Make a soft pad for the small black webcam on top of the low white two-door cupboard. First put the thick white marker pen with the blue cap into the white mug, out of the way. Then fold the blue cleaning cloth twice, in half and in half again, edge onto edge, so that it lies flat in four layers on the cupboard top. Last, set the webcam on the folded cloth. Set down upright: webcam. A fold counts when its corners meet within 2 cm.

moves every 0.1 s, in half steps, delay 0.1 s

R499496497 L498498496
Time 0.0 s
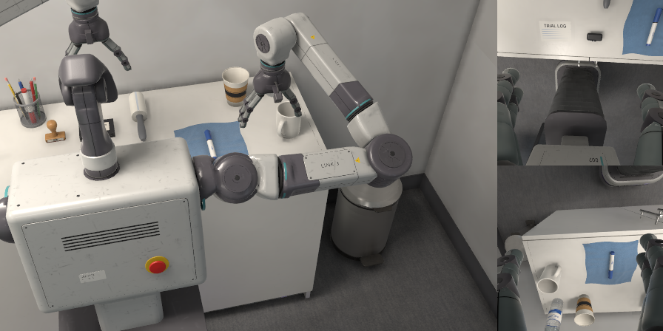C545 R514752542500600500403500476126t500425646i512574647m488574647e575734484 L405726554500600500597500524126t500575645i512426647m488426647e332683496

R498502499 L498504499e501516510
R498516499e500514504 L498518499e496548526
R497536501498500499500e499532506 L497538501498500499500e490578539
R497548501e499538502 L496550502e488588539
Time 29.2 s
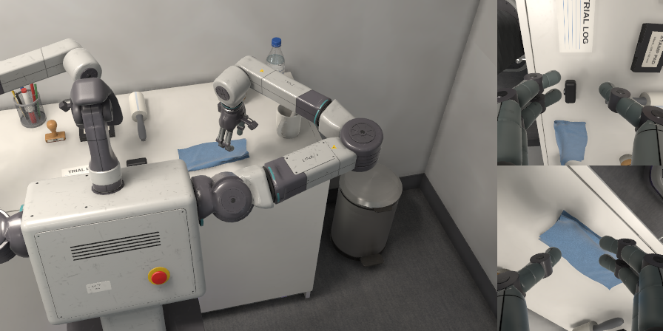C545 R489799572502598518443516419042t500470646i512529647m488529647e567745510 L392785562499600508476492597042t500530645i512471646m488471646e313727506

R473484521492536505500 L403478516491500499500
R473484521491536506500 L413478515493500500500
R471484520491534506500 L430482511496500500500
R472484518491536506500 L445484509496500500500
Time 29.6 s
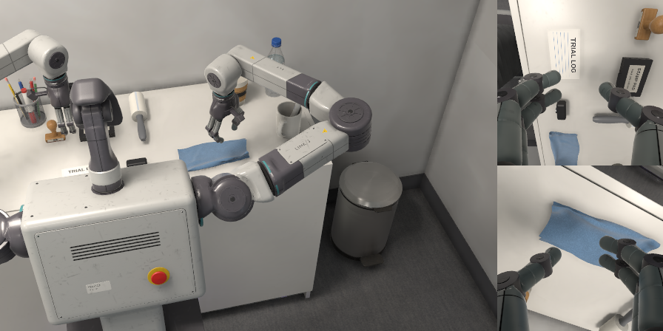C545 R483796577502599510421508439042t500470646i512529647m488529647e559735520 L369780566500600502476498597042t500530645i512471646m488471646e303730497

R474484519492534505500 L470492503
R474484519492534505500
R475486518492532505500
R479488515492528505500
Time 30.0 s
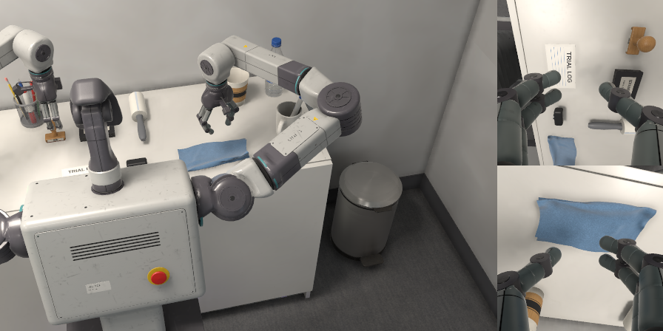C545 R478794581501600504409502458042t500470646i512529647m488529647e554730524 L364779567501600500476500597042t500530645i512471646m488471646e302731496

R484488511495522504500
R489490507496518502500
R493494503e490502513
hold
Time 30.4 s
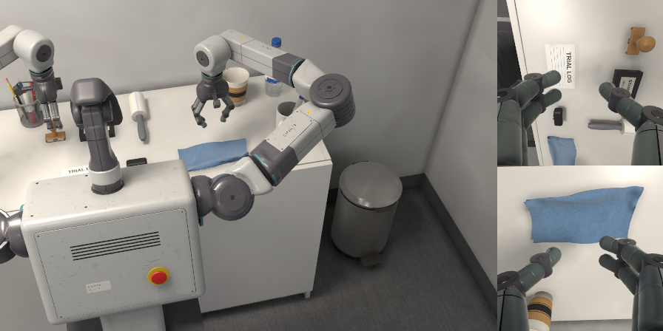C545 R474792584499600500403498474042t500470646i512529647m488529647e550727528 L364779567500600500476500597042t500530645i512471646m488471646e302731496

R499496497
hold
R500500496
R500524496
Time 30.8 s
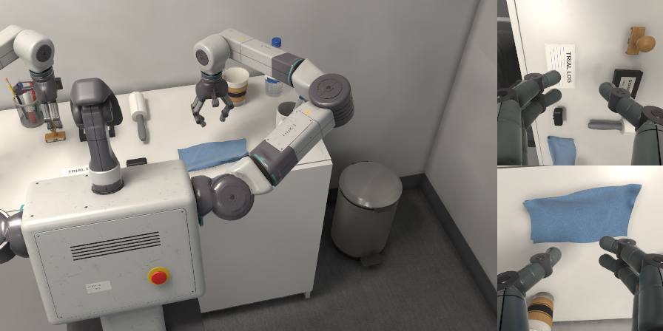C545 R474792584498600499403498475042t500470646i512529647m488529647e550728528 L364779567500600500476500597042t500530645i512471646m488471646e302731497

R501552494
R502574489500498500500
R502582489
R502578489e498528515
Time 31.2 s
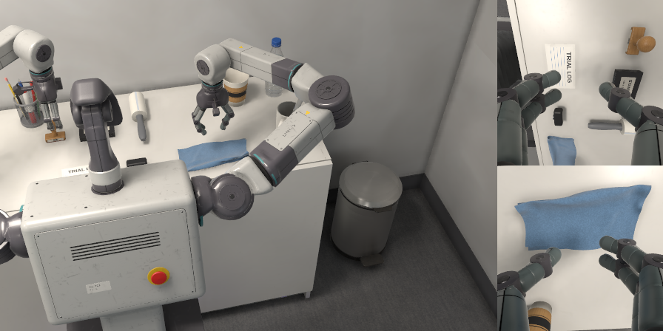C545 R474804583498600499403498475042t500470646i512529647m488529647e551731529 L364779567500600500476500597042t500530645i512471646m488471646e302731497

R502568489502498501500e500526512
R501554491
R501542494
R499532497
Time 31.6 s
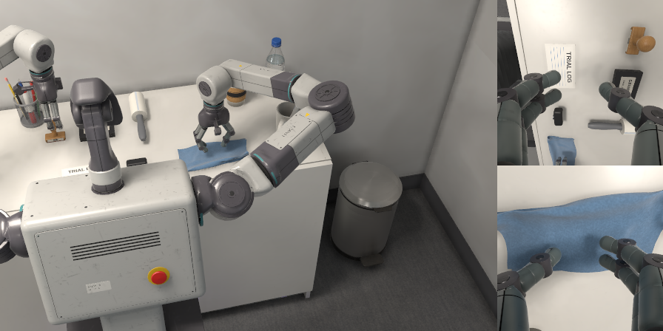C545 R474817582498600500404498474042t500470646i512529647m488529647e551735530 L364779567500600500476500597042t500530645i512471646m488471646e302731496

R499526497
R499512497
R499502497
hold
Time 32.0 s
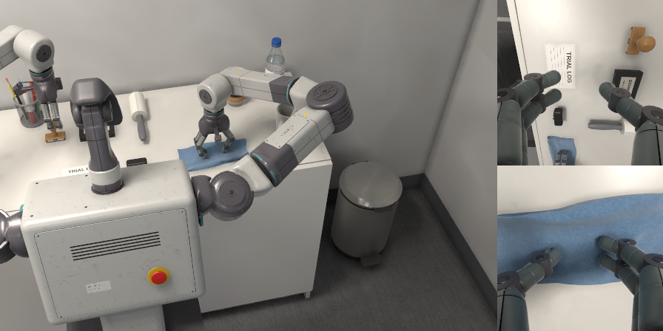C545 R474822581498600500404498474042t500470645i512529647m488529647e550736531 L364779567500600500476500597042t500530645i512471646m488471646e302730496

hold
Rt500505500i500495500m500495500
hold
R499502497499500502500t500505500i500495500m500495500
Rt500505500i500495500m500495500
